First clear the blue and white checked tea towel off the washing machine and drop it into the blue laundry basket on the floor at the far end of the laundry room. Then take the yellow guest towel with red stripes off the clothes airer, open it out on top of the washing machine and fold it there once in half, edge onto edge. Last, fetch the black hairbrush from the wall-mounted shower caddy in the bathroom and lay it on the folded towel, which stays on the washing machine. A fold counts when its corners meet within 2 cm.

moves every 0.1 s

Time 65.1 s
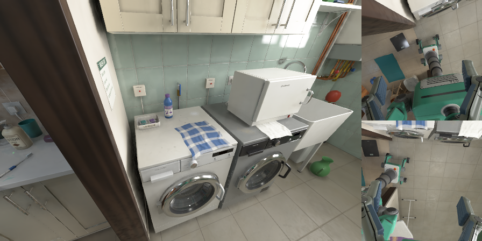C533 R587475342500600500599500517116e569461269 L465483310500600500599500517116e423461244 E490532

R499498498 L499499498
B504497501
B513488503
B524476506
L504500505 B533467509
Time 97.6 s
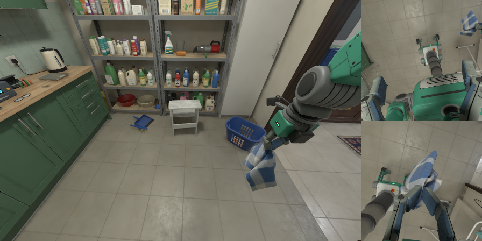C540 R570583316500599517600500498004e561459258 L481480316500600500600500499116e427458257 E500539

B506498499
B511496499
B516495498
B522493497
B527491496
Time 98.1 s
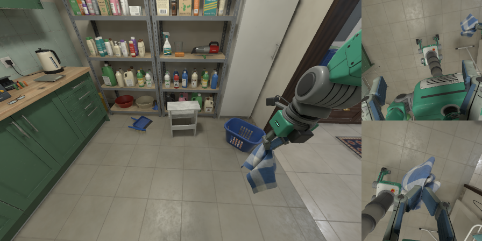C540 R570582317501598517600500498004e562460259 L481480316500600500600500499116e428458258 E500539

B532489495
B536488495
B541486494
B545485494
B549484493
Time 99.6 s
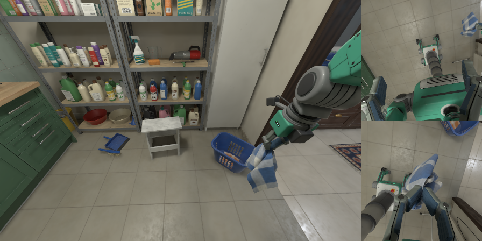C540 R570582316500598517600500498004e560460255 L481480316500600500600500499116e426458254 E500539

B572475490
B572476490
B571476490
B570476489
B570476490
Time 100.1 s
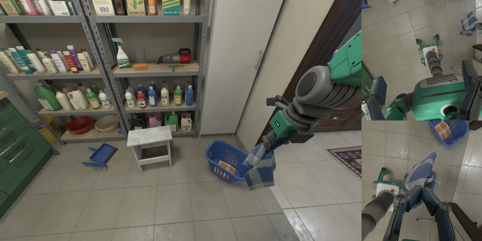C540 R570582316500598517600500498004e560459255 L481480316500600500600500499116e426458254 E500539

B568477490
B566478490
B563479491
B561480492
B558480492
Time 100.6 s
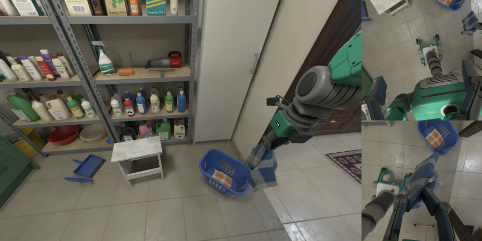C540 R570583316500598517600500498004e560459255 L481480316500600500600500499116e426458254 E500539

B555481492
B551483492
B547485493
B543486494
B539487495
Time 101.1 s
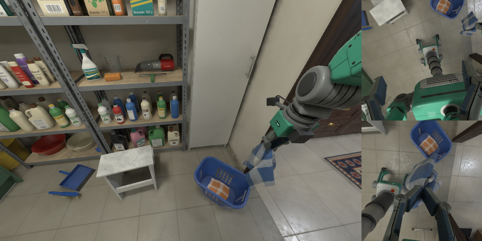C540 R570583316500599517600500498004e560459256 L481480316500600500600500499116e426458255 E500539

B535488495
B529490496
B524492496
B519494497
B515495498
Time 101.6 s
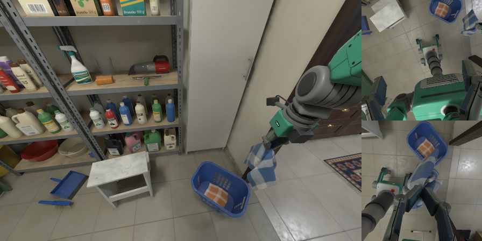C540 R570583316500599517600500498004e560459257 L481480316500600500600500499116e426458256 E500539

B509497499
B504499499
hold
hold
hold
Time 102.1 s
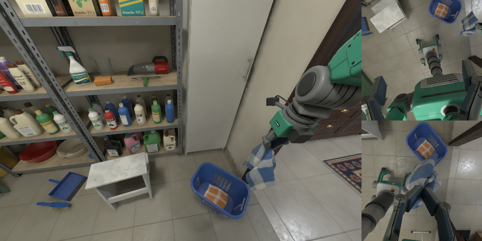C540 R570582316500598517600500498004e561459258 L480480316500600500600500499116e427458258 E500539

hold
hold
hold
hold
hold
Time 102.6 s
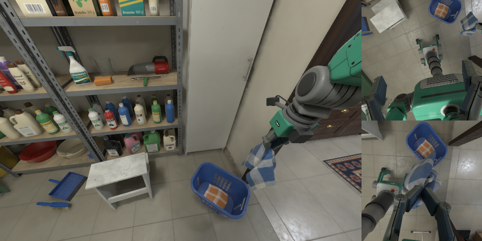C540 R570582316500598517600500498004e561460259 L481480316500600500600500499116e428458258 E500539

hold
hold
R501510504501500500500
R502522510
R503536517502501500500
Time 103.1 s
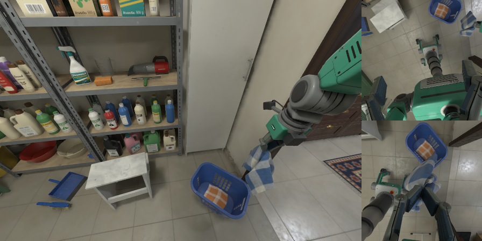C540 R571587319500598518600500498004e563462264 L481480316500600500600500499116e428458258 E500539

R505544521503501500500
R505549522504501500500
R505549523505501499500
R505549523505501499500
R505549523504501500500
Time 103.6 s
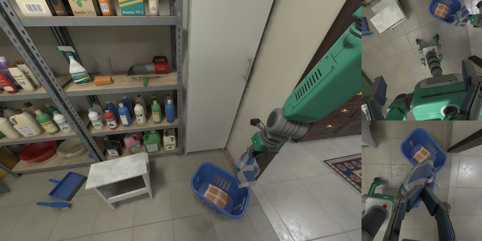C540 R574616332501597524600500496004e571481289 L481480316500600500600500499116e427458258 E500539

R505549523504501500500
R505549523504501500500
R504549523504501500500
R504549523504501500500
R504549523504501500500
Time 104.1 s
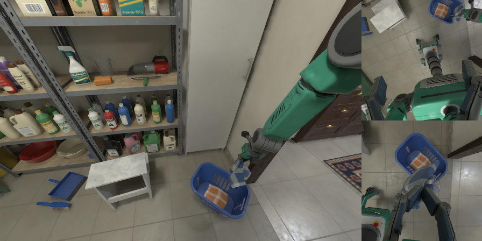C540 R577643345502596529600500495004e577507305 L481480316500600500600500499116e427458257 E500539

R505549523505501500500
R505549523505501499500
R505549523504501499500
R504549524504501500500
R504548524504501500500
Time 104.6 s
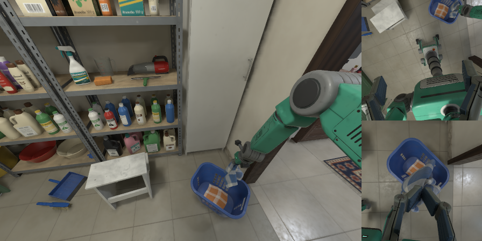C540 R580671357503594535600500493004e580536312 L481480316500600500600500499116e427458257 E500539

R504548523504501500500
R503549523504501500500
R503547523504500500500
R504545522504500500500
R503535518504501500500
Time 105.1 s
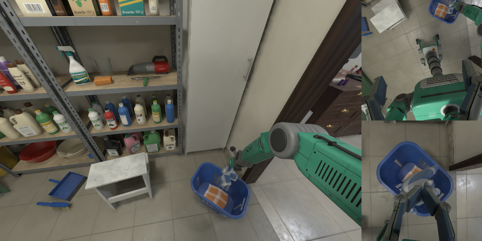C540 R583697369503592540600500492004e578569308 L481480315500600500600500499116e427458257 E500539

R501524512503501500540
R499510506502500500540
R498501502501500500540
R499496500501500499540
R499497499501500500540
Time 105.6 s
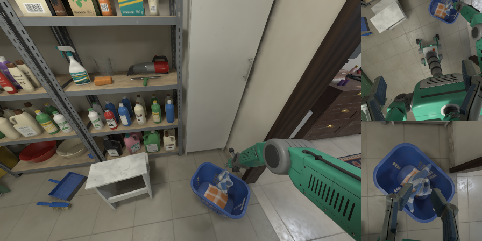C540 R583702372504591542600500491048e576580304 L481480315500600500600500499116e427458257 E500539

R499497499501500500521
R500498499
hold
hold
hold
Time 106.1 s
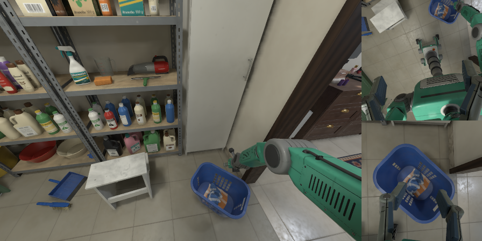C540 R583702372504590542600500491056e577580304 L481480315500600500600500499116e427458257 E500539

hold
hold
hold
hold
hold
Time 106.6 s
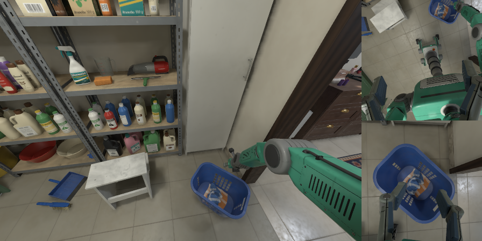C540 R583702372504590542600500491056e577580304 L481480316500600500600500499116e427458257 E500539

hold
hold
R500497499
hold
hold
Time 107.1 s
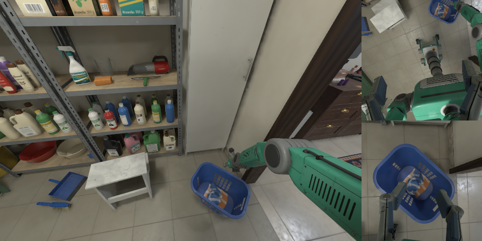C540 R583702372504590542600500491055e577580304 L481480316500600500600500499116e427458257 E500539

hold
hold
hold
L498499499
L496501501501503500500
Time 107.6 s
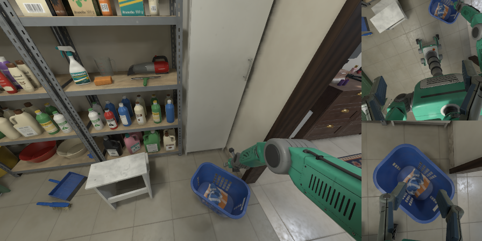C540 R583702372504590542600500491055e577580304 L481480316500600500600500499116e427458257 E500539

L492504505503507500500
L487506510504511500500e492500501
L482508513506515501500e489500499
L478511516507519502500e485501499
L475514518508523503500e482501499
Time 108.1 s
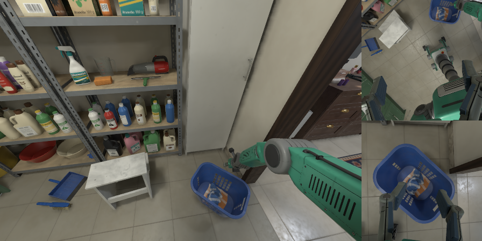C540 R583702372504590542600500491055e577580304 L473485323499600510596504472116e421458256 E500539

L472515520509526504500e479501498
L470517520509528505500e478501497
L468519519509530506500e477502496
L468520518509532508500e476503496
L469521516509533509500e476504496
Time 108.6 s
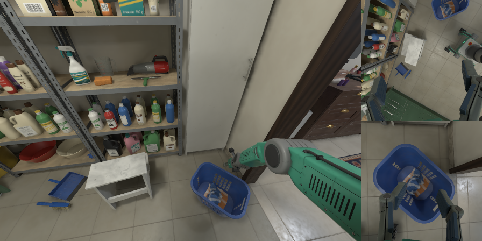C540 R583702372504590542600500491055e577580304 L457496334498596526566521428116e409458253 E500539

L472521514509532510500e477504496
L475520511508531510500e479505496
L478518508507529510500e481505497
L481516506506526509500e483505498
L485514504505522508500e486504499
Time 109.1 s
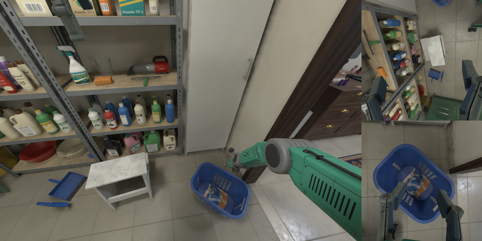C540 R583702372504590542600500491055e577580304 L446506340499592538520538410116e397460250 E500539

R500498498 L489512502504518506500e490504500
L493508501503512505500
L497503500501507503500
hold
hold
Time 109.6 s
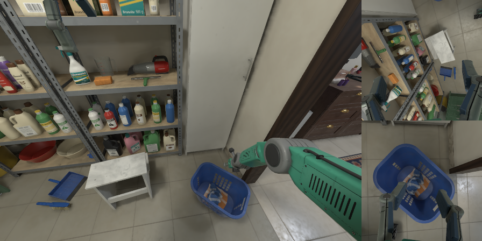C540 R583702372504590542600500491055e577580304 L443510341500591542499542409116e393462249 E500539

hold
hold
hold
L500498498
L500497497
